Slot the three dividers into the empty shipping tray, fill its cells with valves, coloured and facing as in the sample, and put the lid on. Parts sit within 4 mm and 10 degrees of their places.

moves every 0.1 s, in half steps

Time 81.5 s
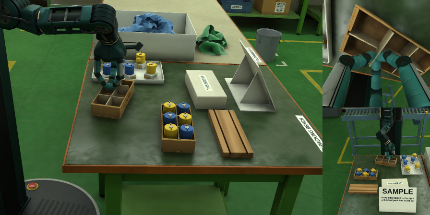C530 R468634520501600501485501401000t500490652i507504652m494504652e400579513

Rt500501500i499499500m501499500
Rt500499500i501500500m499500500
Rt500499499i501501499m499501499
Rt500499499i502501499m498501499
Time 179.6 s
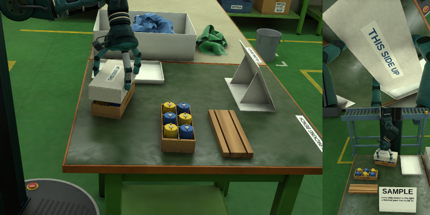C530 R477623512502600501464500593117t500436653i564537652m445532653e407571509

R498510501t501506500i476487502m515500500
R500510500t501506500i476487502m515500500
R500508500t501506500i476487502m515500500
R500504500t501506500i476487502m515500500
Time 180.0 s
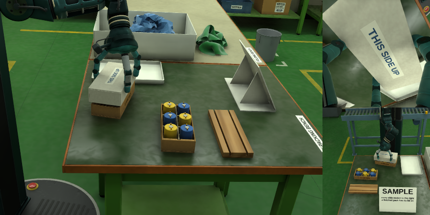C530 R477625512502600501464500593117t500437653i564537652m445532653e406571508

R500502500t501506500i476487502m515500500
Rt501506501i476487502m515500501
Rt501506501i476487502m515500501
Rt501506501i476487502m515500501
Rt501506500i476487502m515500500
Rt501506500i476487502m515500500
R501502502t501506500i476487502m515500500
R501504502t501506500i476487502m515500500
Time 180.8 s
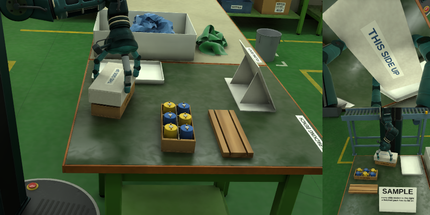C530 R477625512502600501464500593117t500436653i564537652m445532653e407571508

R503506500t501506500i476487502m515500500
R502508499t501506500i476487502m515500500
R500510500t501506500i476487502m515500500
R500510500t501506500i476487502m515500500
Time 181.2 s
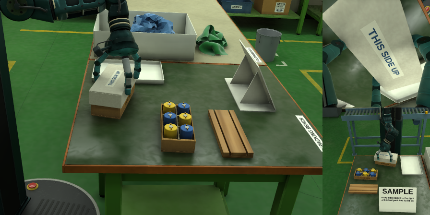C530 R477627512502600501464500593117t500437653i564537652m445532653e407571508

R500510500t501506501i476487502m515500501
R500510500t501506501i476487502m515500501
R498510501t501506501i476487502m515500501
R500510500t501506500i476487502m515500500
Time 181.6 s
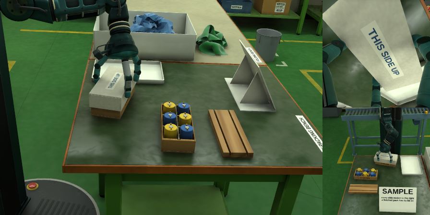C530 R477629512502600501464500593118t500436653i564537652m445532653e407571508

R500510500t501506500i476487502m515500500
R500510500t501506500i476487502m516500500
R500510500t501506500i476487502m515500500
R502508499t501506500i476487502m515500500
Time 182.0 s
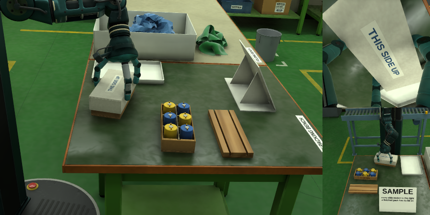C530 R477632512502600500464500593117t500437653i564537652m445532653e407571509

R502506499t501506500i476487502m515500500
R500506500t501506500i476487502m515500500
R500504500t501506500i476487502m515500500
R500500500t501506501i476487502m515500501
Rt501506501i476487502m515500501
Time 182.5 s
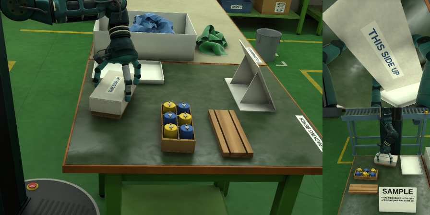C530 R477632512502600500464500593117t500437653i564537652m445532653e407571509

Rt501506501i476487502m515500501
R500500500t501506500i476487502m516500500
Rt501506500i476487502m516500500
Rt501506500i476487502m516500500
Rt501506500i476487502m515500500
R500502500t501506500i476487502m515500500
R500504500t501506500i476487502m515500500
R500506500t501506501i476487503m515500501
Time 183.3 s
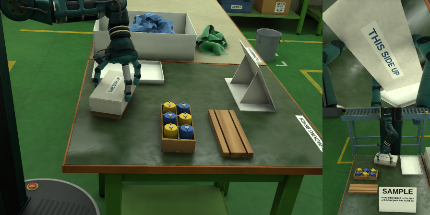C530 R477632512502600500464500593117t500437653i564537652m445532653e407571509

Rt501506501i476487502m515500501
Rt501506501i476487502m515500501
Rt501506500i476487502m516500500
Rt501506500i476487502m516500500
R500504500t501506500i476487502m515500500
Rt501506501i476487503m515500501
Rt501506501i476487503m515500501
Rt501506500i476487502m515500501
Rt501506500i476487502m515500501
Rt501506500i476487502m515500500
Rt501506500i476487502m516500500
R500500500t501506500i476487502m516500500
Rt501506501i476487503m515500501
Rt501506501i476487502m515500501
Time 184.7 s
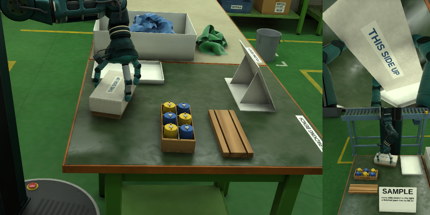C530 R477632512502600501464500593117t500437653i565537652m445532653e407571509

Rt501506500i476487502m515500500
R500500500t501506500i476487502m516500500
Rt501506500i476487502m516500500
Rt501506500i476487502m515500500
Rt501506500i476487502m515500500
Rt501504501i480490503m511498501
Rt500502500i493496501m505500500
Rt500499500i501500500m499500500
Rt500499500
Rt500498500i501500500m498501500
Rt500497500i501501500m498501500
Rt500493500i503502501m494503500
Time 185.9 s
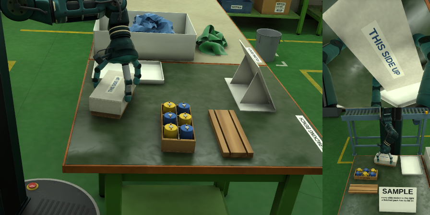C530 R477632512502600500464500593124t500433653i568539651m443533653e407571509

Rt500487500i507504501m488507500
Rt500484500i505503501m485508500
Rt500490499m489506499
Rt500495499i499500500
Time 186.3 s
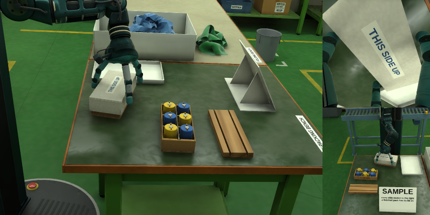C530 R477632512502600501464500593148t500418653i574543652m428542653e407571509

hold
hold
Rt500499500
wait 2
R500496500
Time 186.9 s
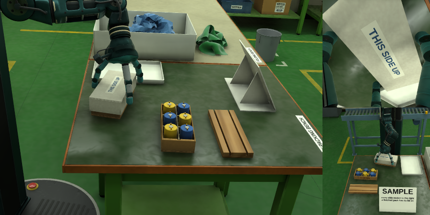C530 R477632512502600500464500593148t500415652i573542652m427542652e407571509

R500492500
R500484500
R500474500
R498464501
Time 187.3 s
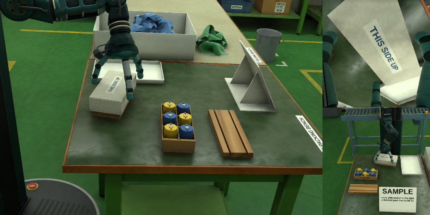C530 R477628512502600501464500593148t500415652i573542652m427542652e407571509

R500458500
R502456499
R506454498
R512456498
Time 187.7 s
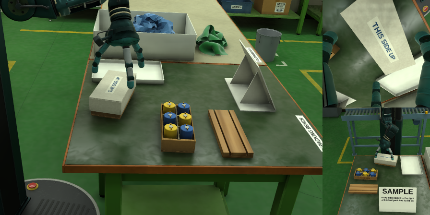C530 R478618512502600501464500593148t500415652i573542652m427542652e408571509

R514458498
R519460497
R522460498
R520468499
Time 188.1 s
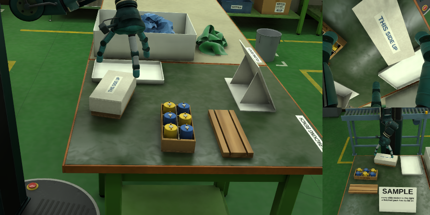C530 R482609511502600501464500593148t500415652i573542652m427542652e413571510

R517474499
R513482500
R510488500
R504494499
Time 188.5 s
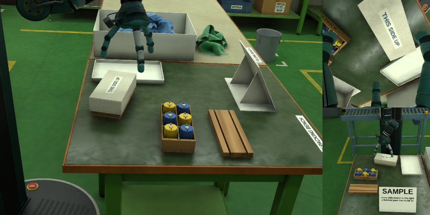C530 R485606511502600501464500593148t500415652i573542652m427542652e417571512

hold
hold
hold
hold
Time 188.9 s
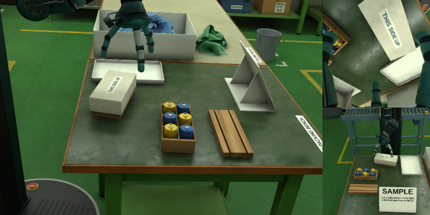C530 R485606511502600501464500593148t500415652i573542652m427542652e417571512

hold
hold
hold
hold
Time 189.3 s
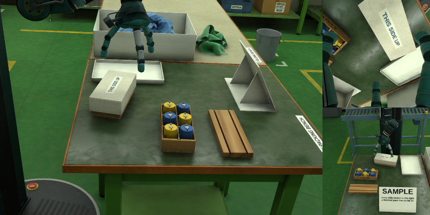C530 R485606511502600500464500593148t500415652i573542652m427542652e417571512

done
